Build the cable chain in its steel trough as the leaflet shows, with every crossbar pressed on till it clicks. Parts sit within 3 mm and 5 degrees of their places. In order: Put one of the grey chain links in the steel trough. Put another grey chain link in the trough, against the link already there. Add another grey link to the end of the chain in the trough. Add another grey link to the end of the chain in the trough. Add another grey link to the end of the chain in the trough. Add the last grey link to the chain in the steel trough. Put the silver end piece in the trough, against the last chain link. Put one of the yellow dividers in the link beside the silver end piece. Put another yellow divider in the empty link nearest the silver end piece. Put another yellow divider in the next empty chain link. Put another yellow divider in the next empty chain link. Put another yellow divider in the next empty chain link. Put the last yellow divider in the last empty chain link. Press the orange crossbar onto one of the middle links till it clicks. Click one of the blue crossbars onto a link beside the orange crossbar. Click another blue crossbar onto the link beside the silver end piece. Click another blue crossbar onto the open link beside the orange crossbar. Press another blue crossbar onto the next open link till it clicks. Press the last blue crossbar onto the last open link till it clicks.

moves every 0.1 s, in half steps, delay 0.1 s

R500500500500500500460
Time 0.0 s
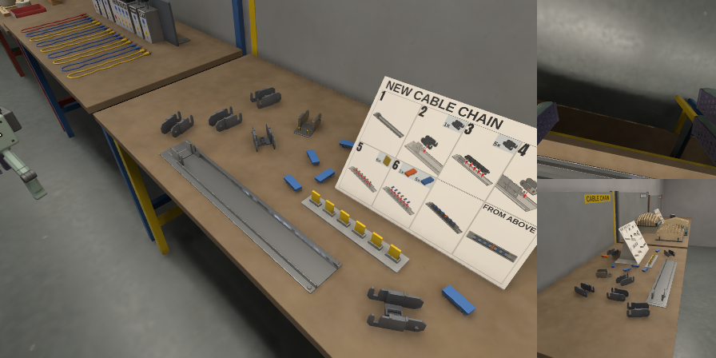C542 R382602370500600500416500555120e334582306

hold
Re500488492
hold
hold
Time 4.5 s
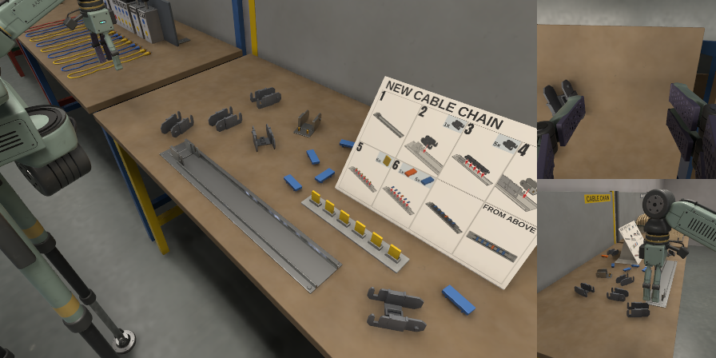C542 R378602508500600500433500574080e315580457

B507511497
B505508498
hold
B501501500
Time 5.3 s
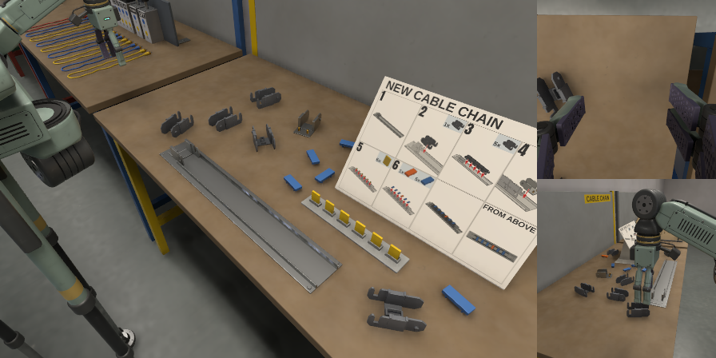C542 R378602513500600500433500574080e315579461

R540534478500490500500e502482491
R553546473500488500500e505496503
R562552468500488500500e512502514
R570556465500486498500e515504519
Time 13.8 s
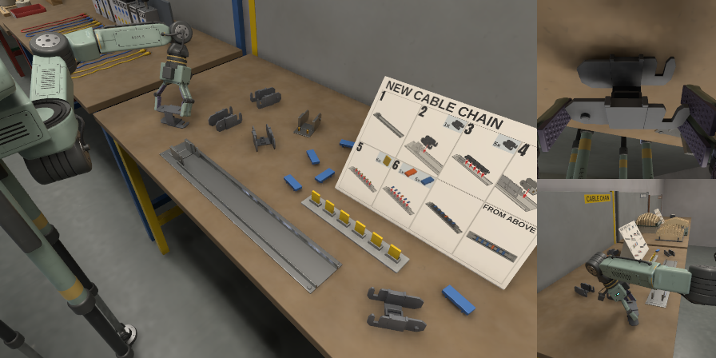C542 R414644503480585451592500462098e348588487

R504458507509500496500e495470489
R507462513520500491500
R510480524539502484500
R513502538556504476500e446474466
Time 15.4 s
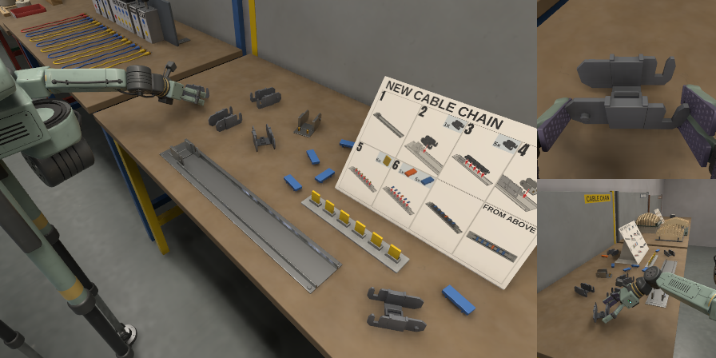C542 R424647529536560571589500455098e314605468

hold
hold
R500510500
R500520500
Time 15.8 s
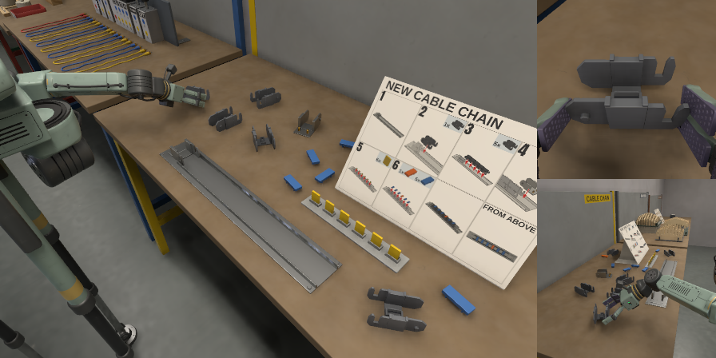C542 R424648529536560572590500455098e314605468

R500520500
R500512500500500500519
hold
R500502500
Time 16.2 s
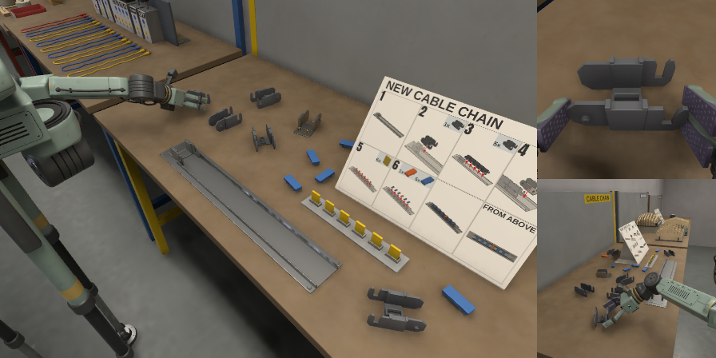C542 R424651529536560572590500455106e314607469

hold
hold
hold
R498498499
R493486489
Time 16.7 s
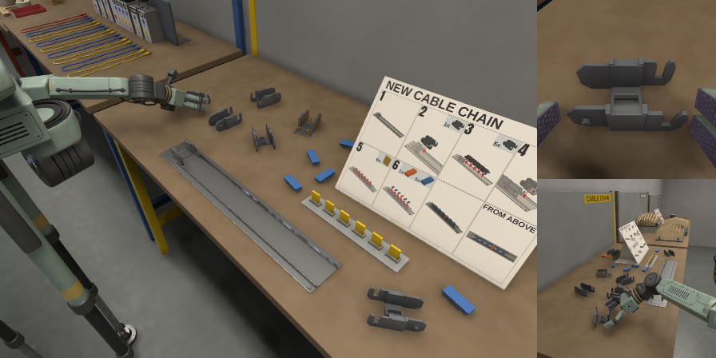C542 R424651529536560572590500455118e314607468

R491474480
R491466480495496503500
R491462490487490507462
R499460506472480511500
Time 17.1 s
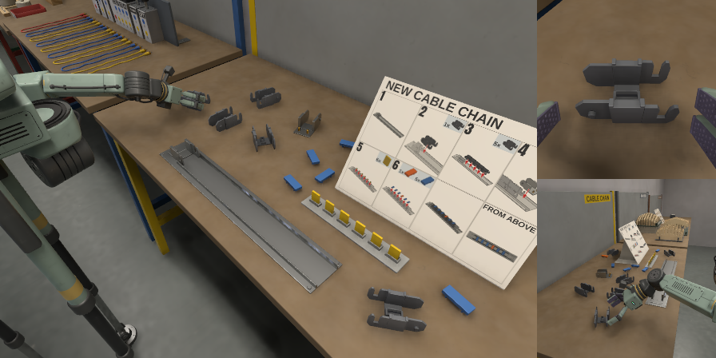C542 R422645525533563571591500458118e314600467

R510456522456470515500
R514462525450456514500
R513474519453444509500e602444554
R507486513462436503500e590460542
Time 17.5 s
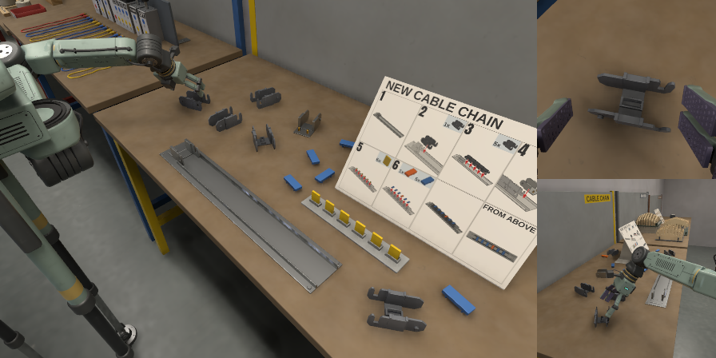C542 R424637529509585553599499484091e333585479

R504496507467432500500e578480534
R503504505470428495500e567494529
R503504505471428491500
R503504505474430488500
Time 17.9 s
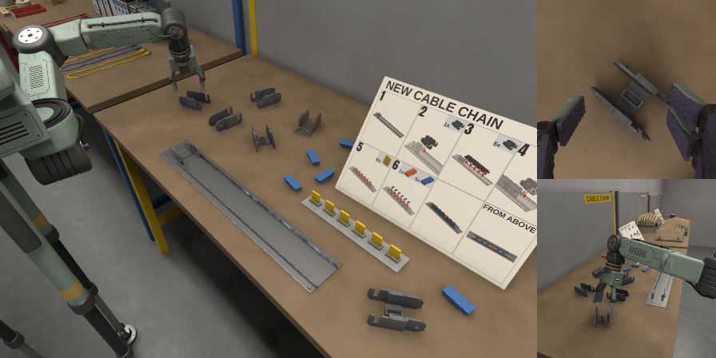C542 R425636531490595528593500536080e347583485

R504504507475430483500e526514514
R504504507479434482500e512512507
R505502505483438481500e501516506
R505502505488452484500
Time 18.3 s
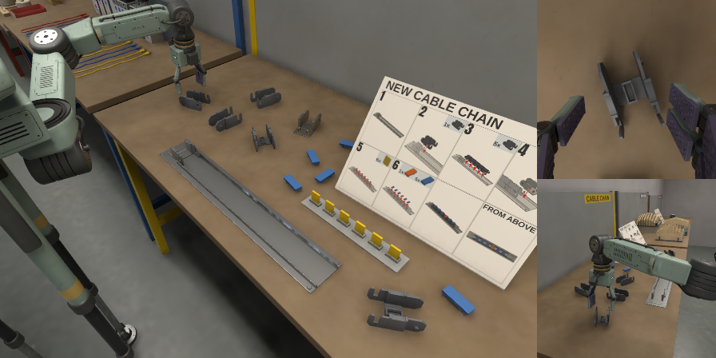C542 R426637532493600505562500578080e351587487

R503502503493470489500
R500502502496484493500
R500500500
hold
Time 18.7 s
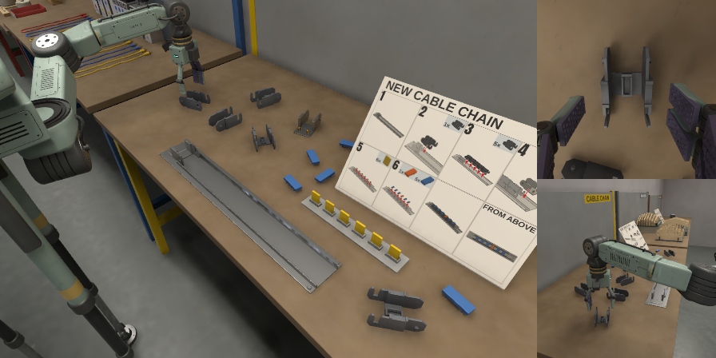C542 R426637533500600499545501590080e349589488

hold
R500514500502500501492
R500528500
R500538500e494514501
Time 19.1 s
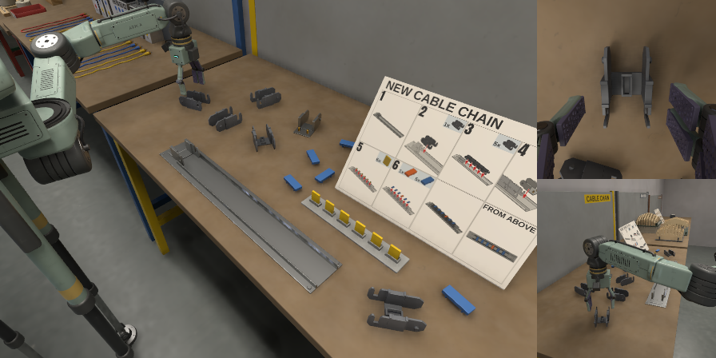C542 R427639533500600500545500589078e349590488

R500540502e494514501
R498534500e497516503
R500526500e496510501
R500514500
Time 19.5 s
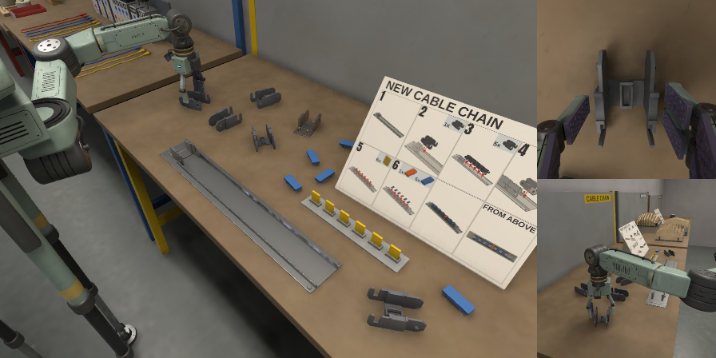C542 R426647533499600500545500589072e348593488

hold
hold
R500500500500500500460
R500500500500500500460
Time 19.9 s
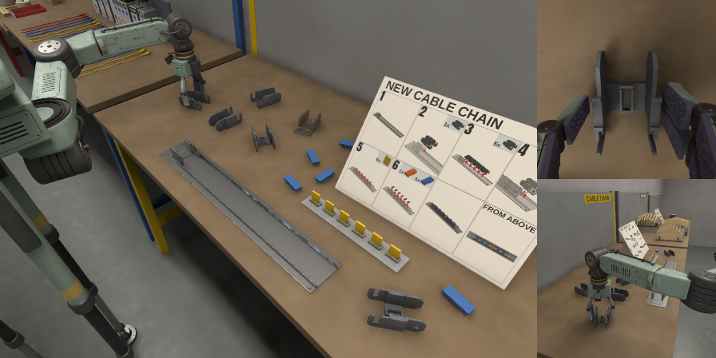C542 R426648533500600500545500589071e348593488

R500500500500500500460
R500500500500500500460
R500500500500500500460
R500500500500500500490
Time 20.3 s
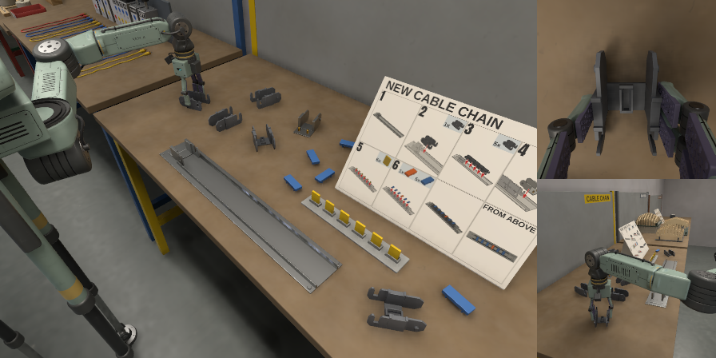C542 R426648533500600500545500589057e348593488

R500496500500500500490
R500480500500500500490
R500460500
R501442498
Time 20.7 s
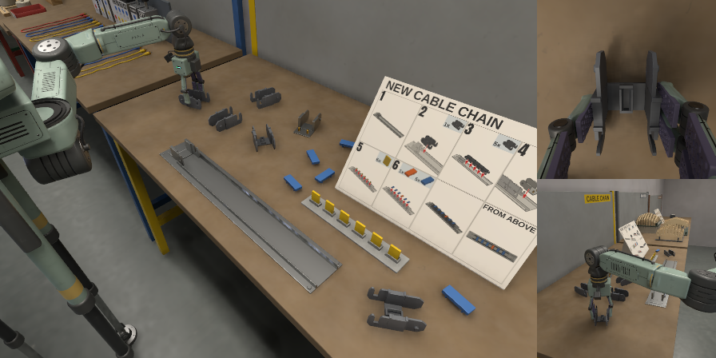C542 R426644533500600500545500589057e349591488

R502436491e506466492
R506448466500504500500
R509462436500508500500
R514480412500512500500e481484488
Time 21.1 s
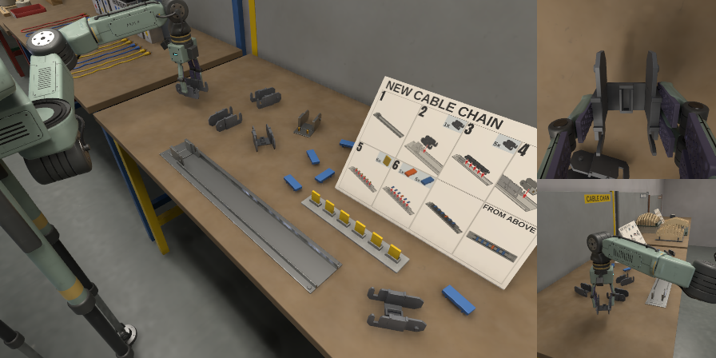C542 R428633525500600501547499588057e348585486

R518492397498514500500e483484488
R519498390498516500500e485488489
R519500390498516500500e492492494
R519502390498514500500e497492497
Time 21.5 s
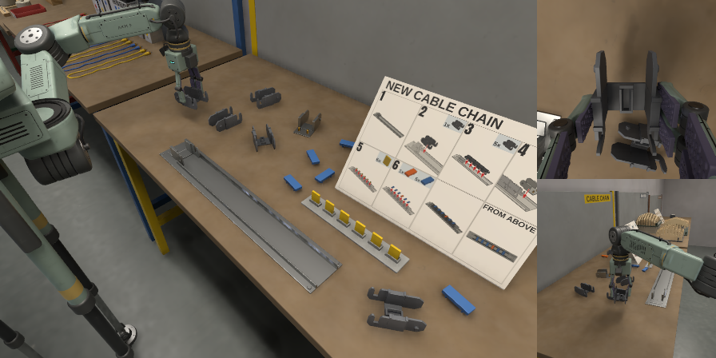C542 R432631502500600502557499582057e344582483

R519502390498514500500e503490497
R518500389498516499500e510490500
R519500390498516499500e517488502
R519500392498514500500e526484504
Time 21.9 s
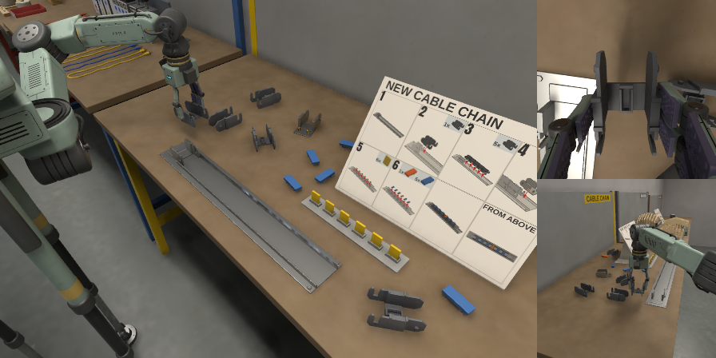C542 R436632478500600502566499575057e346579483

R519502390498514500500e535490508
R518504397498514500500e546514522
R518506405498514499500e551520525
R513514433496510501500e539508515
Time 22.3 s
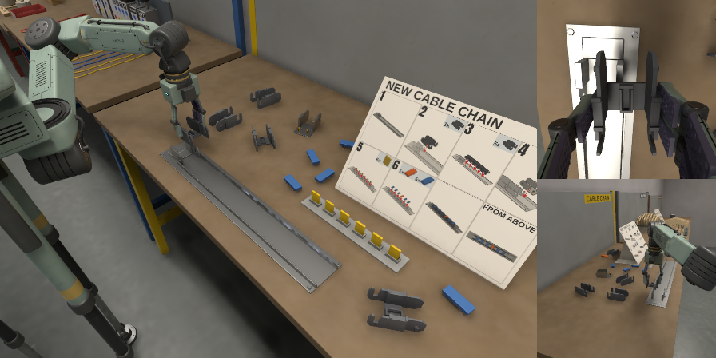C542 R439632455500600502574499568057e355580486

R507518459496506501500
R504512481
hold
hold
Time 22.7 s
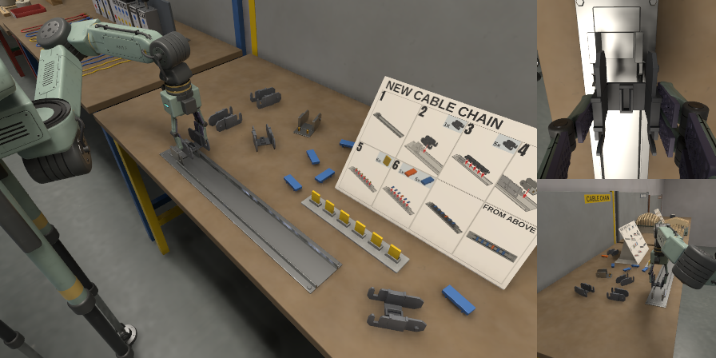C542 R440635450500600500575500566057e359580487

R501500485
R502502473502500500500
R504506474
R506510482
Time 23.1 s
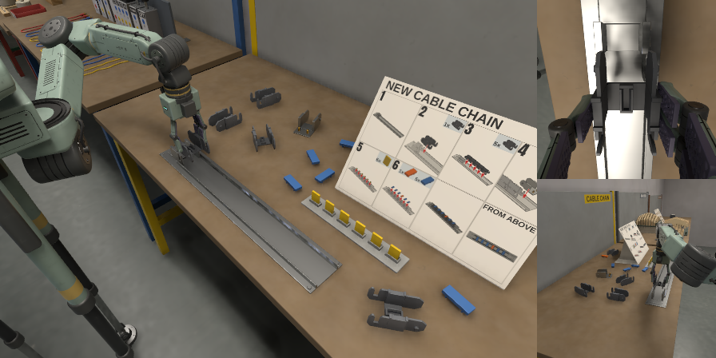C542 R441636446500600501575499566057e361579487

R506514490
R501516498
R500524500
R500530500e499506502
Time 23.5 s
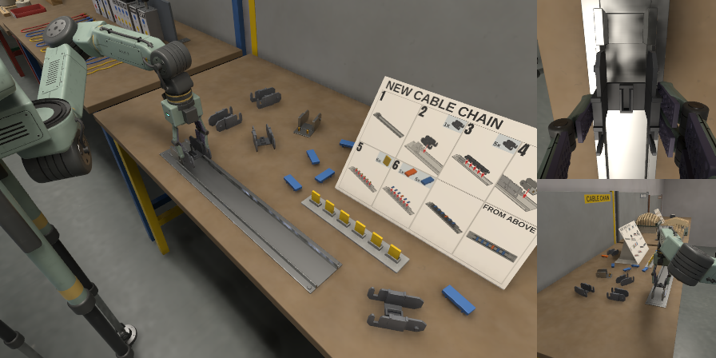C542 R441640445500600501575500566057e363580488

R500532500
R500532500
R500526500
R500518500
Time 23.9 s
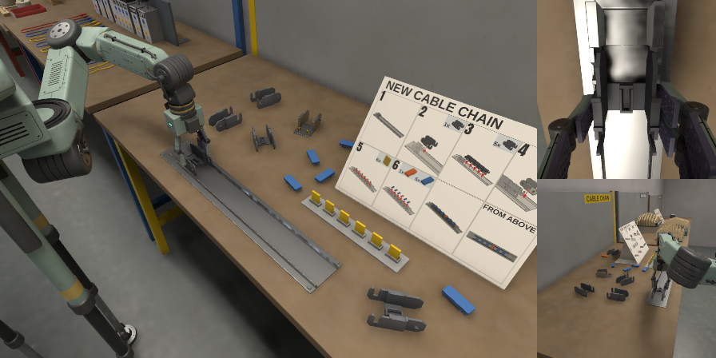C542 R442646445500600501575500566057e363582489

hold
R500504500
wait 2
R500504500500498500513
hold
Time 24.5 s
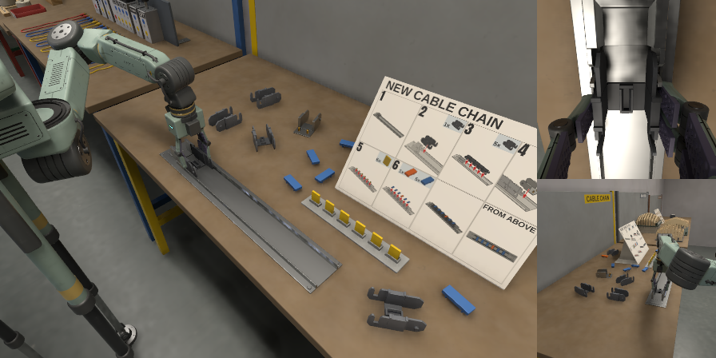C542 R441647445500600501575500566057e363583489

hold
hold
hold
hold
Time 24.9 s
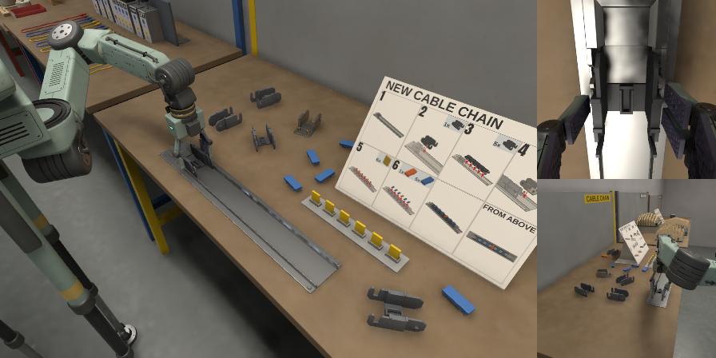C542 R441648445500600501575500566070e363583489

R500492500
R500478500
R500466502500498500500
R502458508500494500500e492480492
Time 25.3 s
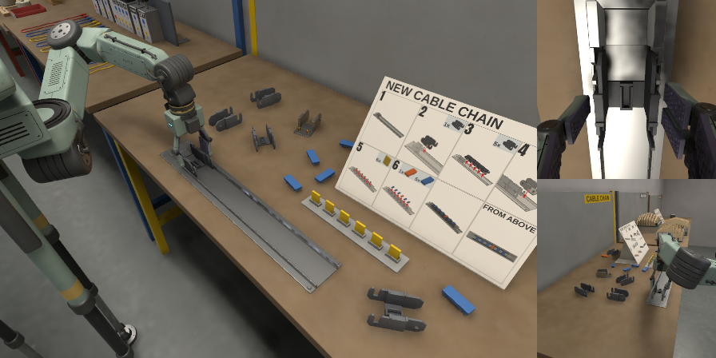C542 R442643445500600501574500567070e363581489

R506462523500482500500e491492496
R512472542500466500500e495516505
R519486561498452500510
R525494576500438500500
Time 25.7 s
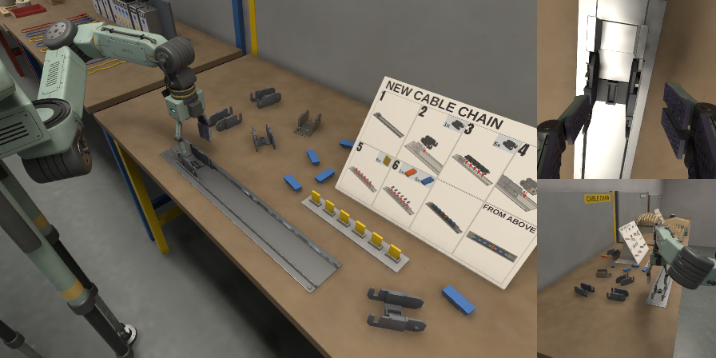C542 R444637454500600500556500583072e361582489

R525500585500432500500
R526500588500430500500e500502502
R525500587502430500500e508516508
R528502588502428500500e512506505
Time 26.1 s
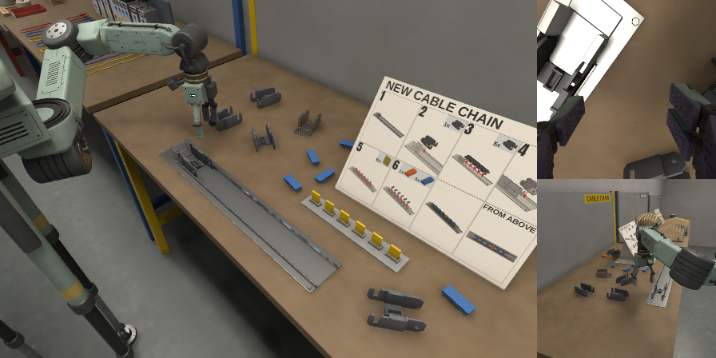C542 R450637473499600500506501600080e361583489

R527502584502432500500e515494501
R527500584502432500500e518486498
R525500578502436500500
R520500567502446500500
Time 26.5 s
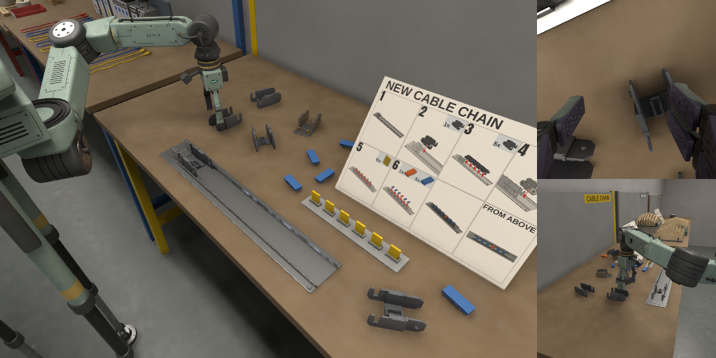C542 R455637491499600499455500590080e366581489

R514502550502460500500
R510502535502472500500
R507500519501484498500
hold
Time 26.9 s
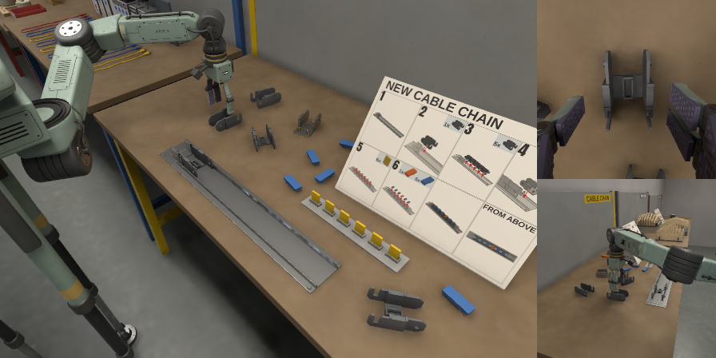C542 R458637499499600499436500577080e368581489

R500500502502500500500
hold
hold
R500512498500500500492e500498500
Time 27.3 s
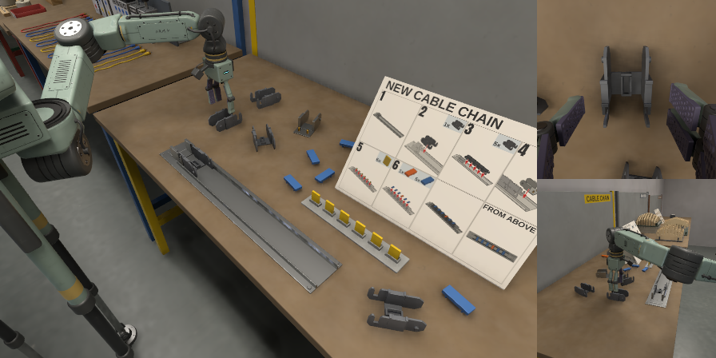C542 R458637500500600500436500577080e368581489

R500528498
R500538500
R500540500
R500534498
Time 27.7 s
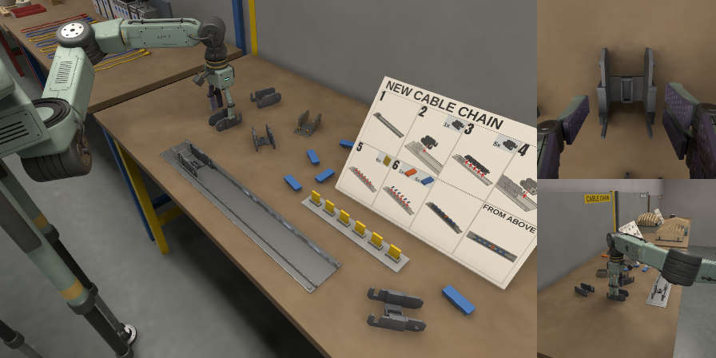C542 R458645499499600500436500577072e368584491

R500524500500498500460
R500514500500498500460
R500504500500500500460
R500500500500500500460
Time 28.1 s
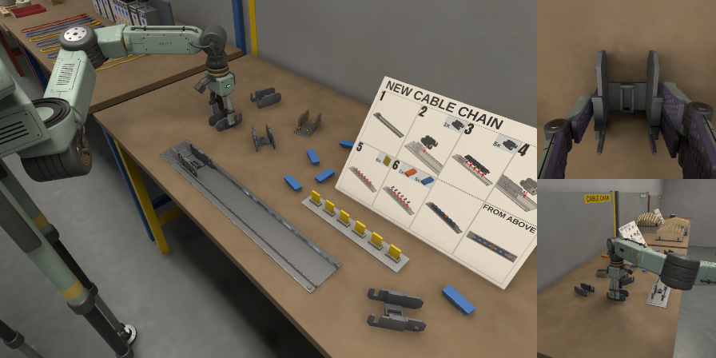C542 R458648499499600500435500576057e368586491

R500500500500500500490
R500500500500500500490
R500496500500500500490
R500480500e499484494
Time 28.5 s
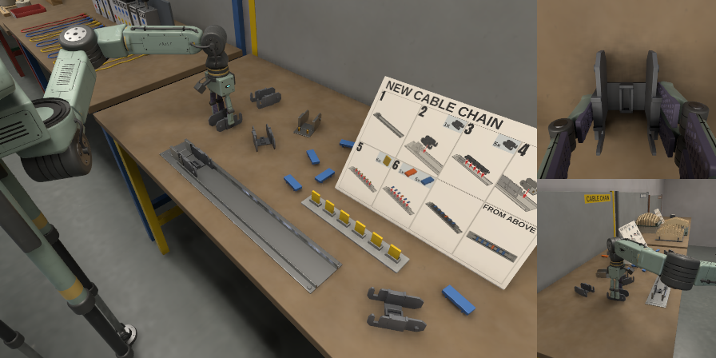C542 R458648499499600500435500576057e368586491

R500460500e498478492
R500442498500502500500e500472490
R499436494500506500500
R496446476500518500500
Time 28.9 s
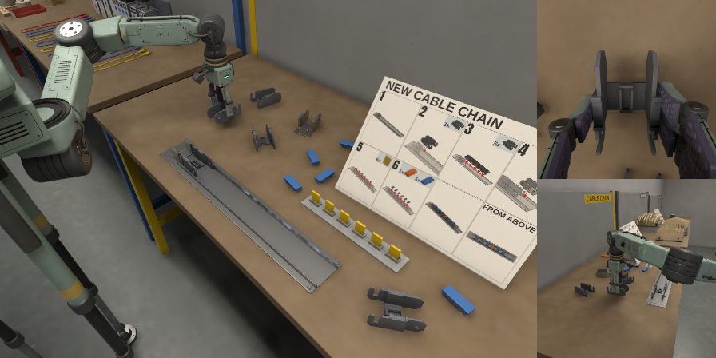C542 R458637499500600500437500578057e368580489

R494464452500532500500
R492480426500550500500e491494496
R489494406500564500500e492502500
R487500396500572502500e499506502
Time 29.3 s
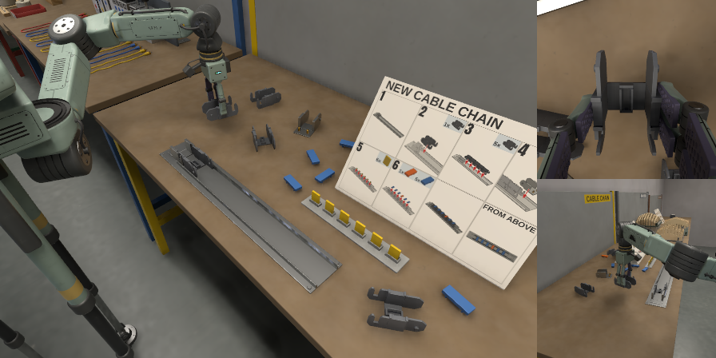C542 R456632483500600501468499595057e366579488

R488500392499576502500e505510505
R488500390498576500500e514514507
R487500388498576500500e523516509
R487500388498576500500e535514508
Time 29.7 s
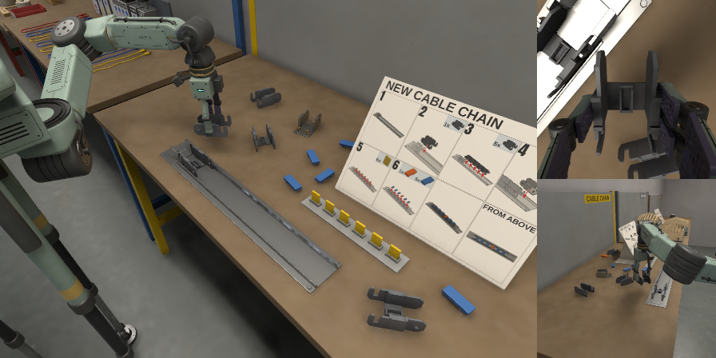C542 R453631459501600501526499597057e369581489

R489502396499572502500e543512508
R490504408499564502500e547512507
R492508424498552500500e543514506
R495514448498536500500e532512505
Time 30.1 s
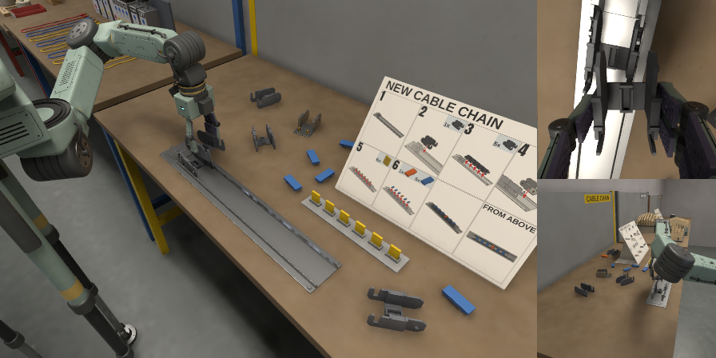C542 R451632439500600501568499573057e378583491

R496518468498520500500
R499512486498508500500
hold
hold
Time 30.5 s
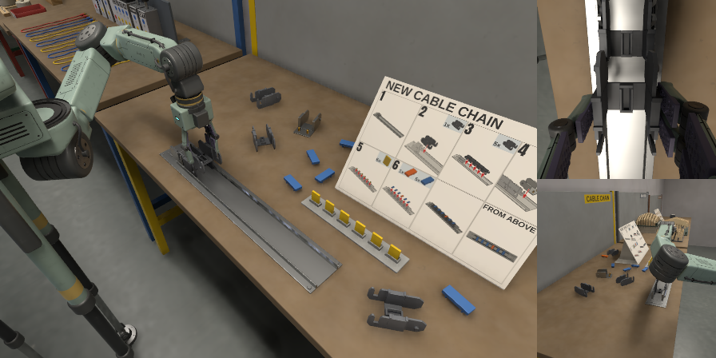C542 R450635435500600500575500566057e381585491

R508500492
R515502484
R515508484
R510510489
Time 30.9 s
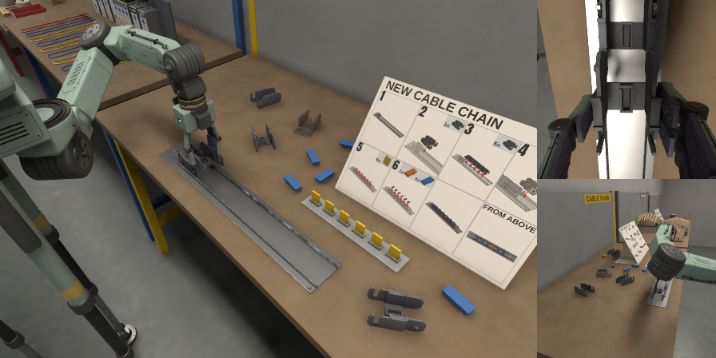C542 R453636432500600501575500567057e385584491

R505514495
R501518498
R500524500
R500530500
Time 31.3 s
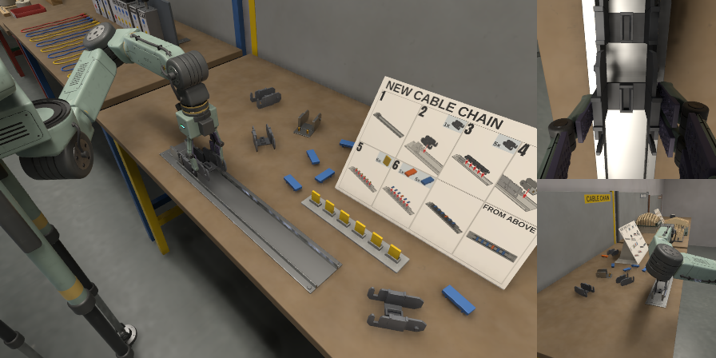C542 R453640432500600500575500567057e386586491

R500532500e499510504
R500530500e499506502
R500524500
R500516500
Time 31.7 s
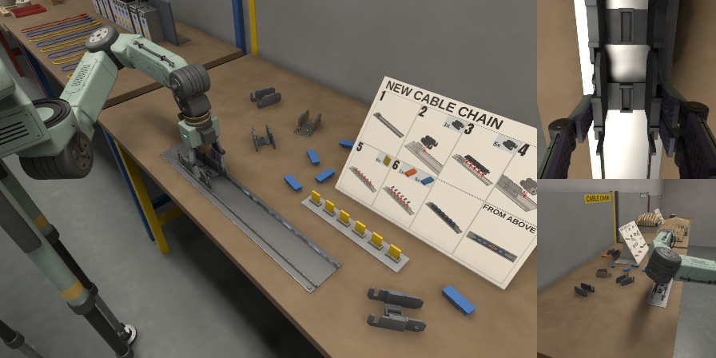C542 R453647432500600500575500567057e386588492

R500508500
hold
hold
R500502500500500500513
hold
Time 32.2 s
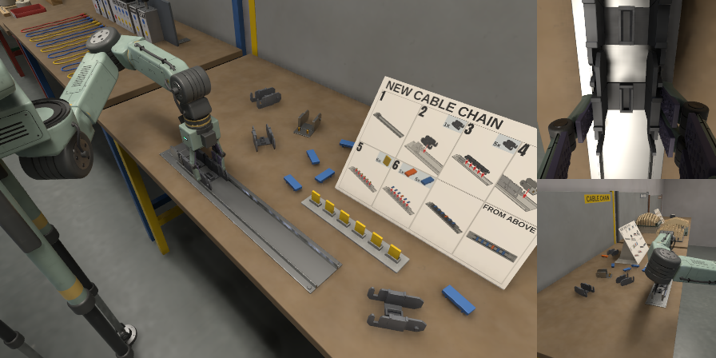C542 R453647431500600500575500567058e386588492

hold
hold
hold
hold
R500492500
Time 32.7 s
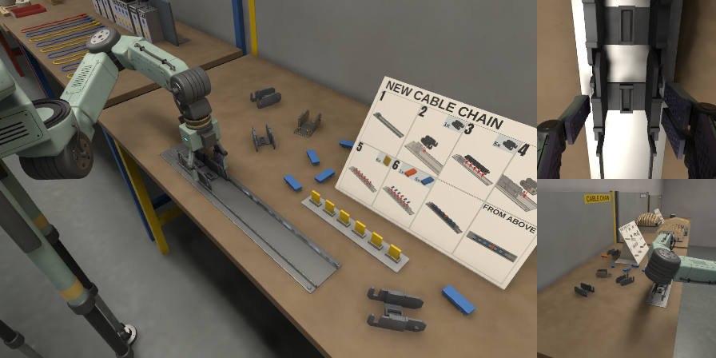C542 R453648431500600500575500567070e386588492

R500478500
R501464506
R506458515500496500500
R515462536500486500500e485482496
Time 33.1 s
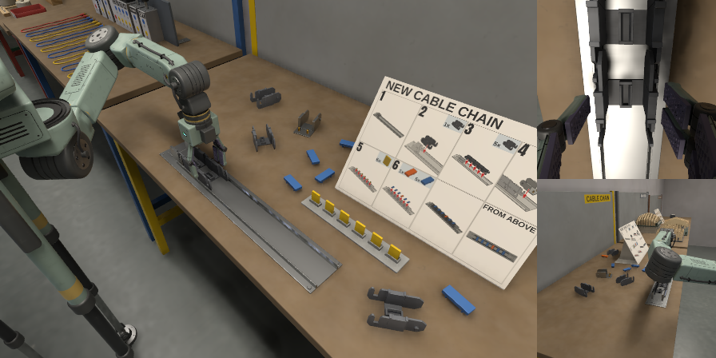C542 R453642432500600500574500567070e385586491

R523474562500476500500e477488497
R531486585500468500510e475496500
R536496596500464500500e482500500
R539500602500462500500e488502501
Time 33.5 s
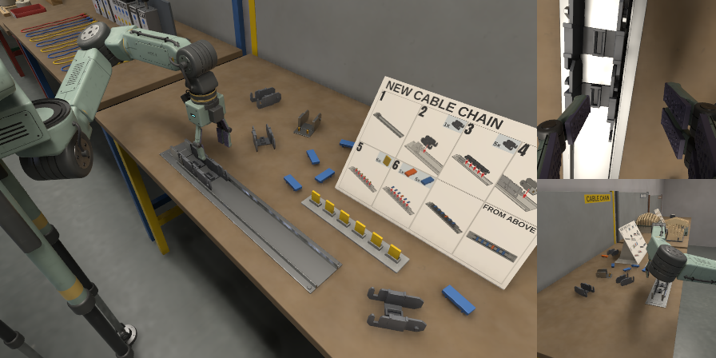C542 R459637447500600500560500580071e380585491

R539500600500462500500e496504501
R539502602502462500500e502502501
R537502600502464500500e508500500
R537502600502464500500e516502500
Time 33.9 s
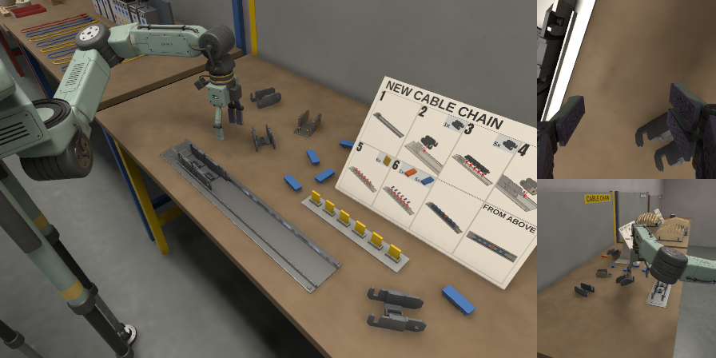C542 R468637470499600499534501594080e381585491

R539500600502462500500e522500499
R539500600502462500500e529502499
R539502602502462500500e534504498
R539502600501462498500e540504496
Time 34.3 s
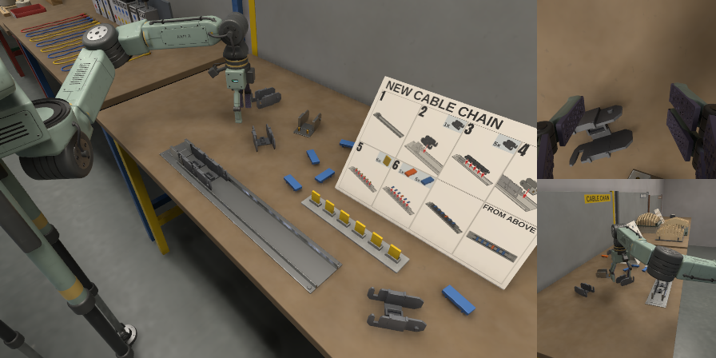C542 R476637492499600499506501600080e388586491

R541502599503462497500e546506495
R541500601504462499500e558508492
R541502599502464500500e567510488
R538502596502464500500e574512484
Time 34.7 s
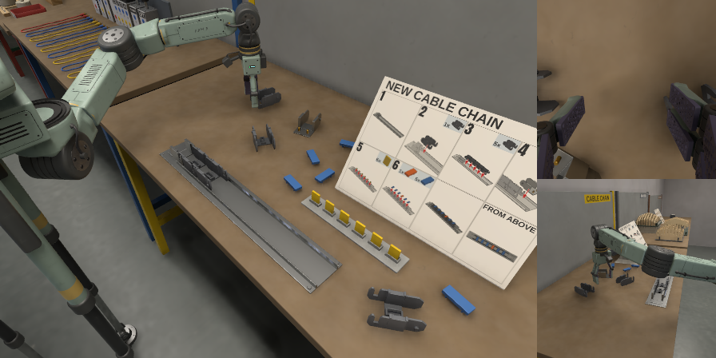C542 R484637514500600499477501597080e401588489

R535502586504468499500e575512478
R530500573504472499500
R521502551504480499500
R513502528504490499500
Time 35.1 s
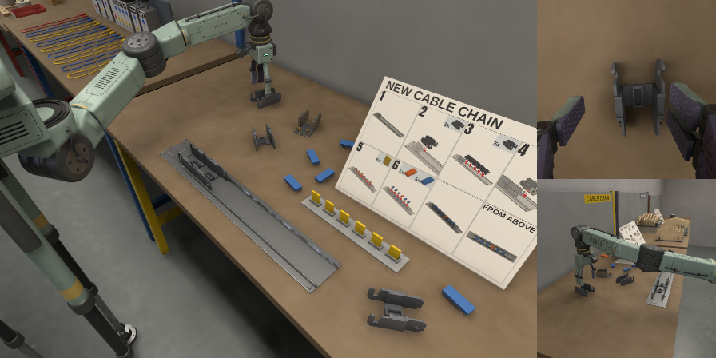C542 R490637532500600499456501590080e416591484

R507500511502496500500
hold
hold
R502514500502500500492
